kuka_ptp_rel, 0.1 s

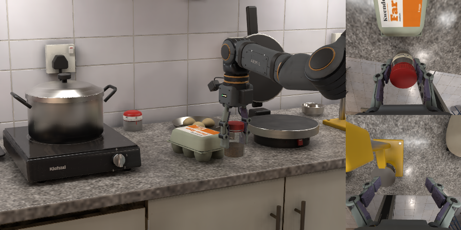R joints 50 0 55 0 -105 0, 641 -216 175, 0 0 -100, 0 -100 0, 106. L joints 8 41 88 40 -95 10, 457 439 76, 1 0 -100, 21 -98 0, 53. Torso joints 833. Camera -771 1203 467, 88 -42 -22, -43 -90 0

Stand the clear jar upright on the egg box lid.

R: PTP_REL {A1 0.02, A2 0.00, A3 -0.05, A4 0.01, A5 0.02, A6 0.00}
L: PTP_REL {A1 0.73, A2 0.61, A3 0.63, A4 0.67, A5 -1.20, A6 0.44}
L: GRIP(47.9)
